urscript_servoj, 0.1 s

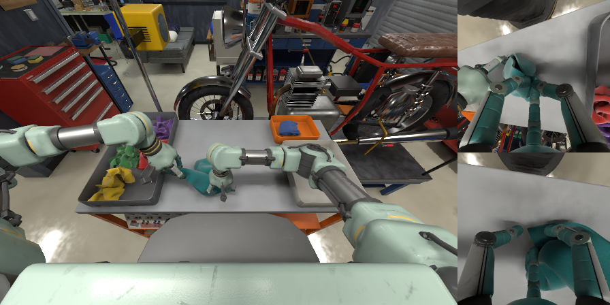R joints 60 11 -88 103 95 -109 59, 389 37 909, 2 5 -100, 38 92 5, 42, tips 0 -29 147, 25 14 146, -26 15 146. L joints 80 55 -91 126 109 -85 20, 394 190 1029, 0 -26 -97, -27 93 -25, 0, tips 0 5 145, 13 -7 145, -5 -1 145. Torso joints 503. Base. Head 0 52. Camera 102 3 1531, 61 0 -79, 0 -100 0
servoj([1.0539, 0.1882, -1.5347, 1.7942, 1.6520, -1.9067, 1.0217]) # right
rq_move(179) # right
set_thumb([0.000, -0.029, 0.147]) # right
set_index([0.025, 0.014, 0.146]) # right
set_middle([-0.026, 0.015, 0.146]) # right
servoj([1.3939, 0.9668, -1.5926, 2.1927, 1.9013, -1.4769, 0.3439]) # left
rq_move(255) # left
set_thumb([0.000, 0.005, 0.145]) # left
set_index([0.013, -0.007, 0.145]) # left
set_middle([-0.005, -0.001, 0.145]) # left
set_torso([0.503])
set_base([0.000, 0.000, 0.0000])
set_head([0.0001, 0.9067])

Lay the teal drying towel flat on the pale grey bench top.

servoj([1.0311, 0.1765, -1.5374, 1.7610, 1.6211, -1.8922, 0.9964]) # right
rq_move(178) # right
rq_move(227) # left
set_thumb([0.000, -0.012, 0.134]) # left
set_index([-0.013, 0.007, 0.128]) # left
set_middle([0.018, 0.010, 0.127]) # left
set_base([0.000, 0.000, -0.0001])
set_head([-0.0010, 0.9068])
